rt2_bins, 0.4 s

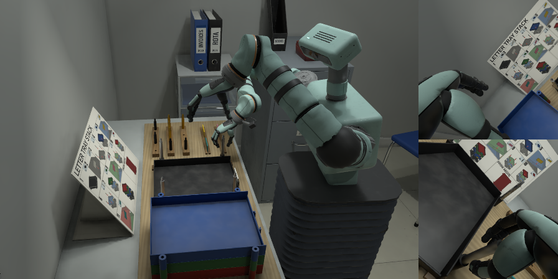R 410 -149 100, 1 0 -100, 100 7 1, 29, tips 13 18 104, 17 60 105, 3 61 105. L 498 252 447, 0 0 -100, -100 0 0, 81, tips 13 10 103, 18 -89 104, 3 -90 105. Base. Camera 564 1072 888, -7 -85 -53, -100 6 3

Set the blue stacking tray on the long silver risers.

0 128 128 128 128 128 128 162 128 128 128 129 129 128 128 128 128 128 128 128 128 128 128 0 128 128 128 128 128 128 128 129 128 128 128 128
